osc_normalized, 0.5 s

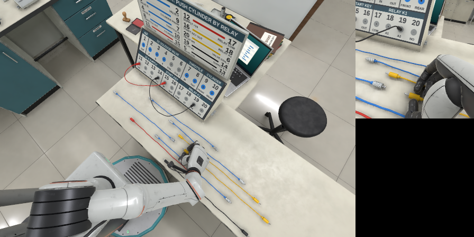R 494 -187 2, -3 46 -89, 100 -3 -5, 7, tips 24 46 154, 25 88 157, 9 62 105, -14 57 93, -30 56 84. Base. Camera 382 -278 892, 24 26 -93, 64 -76 -5

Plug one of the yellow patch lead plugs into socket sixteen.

[0.003, -0.003, -0.021, 0.000, 0.000, 0.000, 0.89, 0.000, 0.000, 0.000, 0.000, 0.000, 0.000, 0.000, 0.000, 0.000, 0.000, 0.000, 0.000, 0.000, 0.000, 0.000, 0.000, 0.000, 0.000]
